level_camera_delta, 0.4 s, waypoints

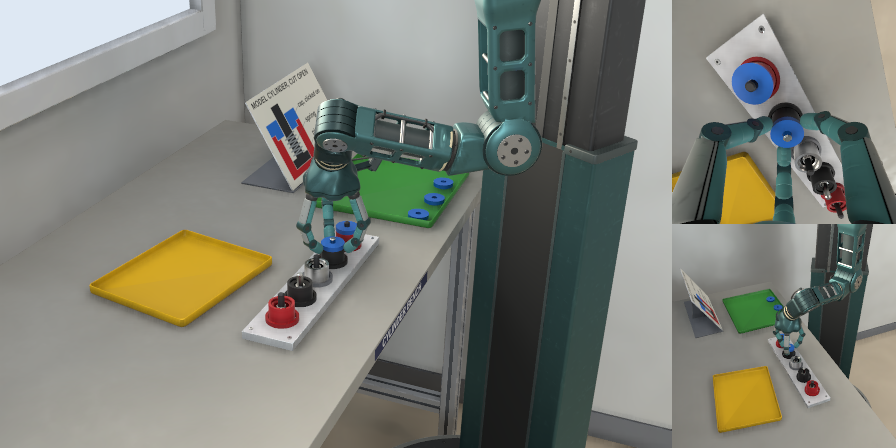R -3 702 1347, 0 100 0, 13 0 -99, 38, tips 0 -24 151, 27 15 153, -23 14 152. Base. Camera 1576, 0 45 90, 100 -1 0

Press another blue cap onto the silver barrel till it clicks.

R500496500500500500506t500494501i501501500m497502500 B500500500
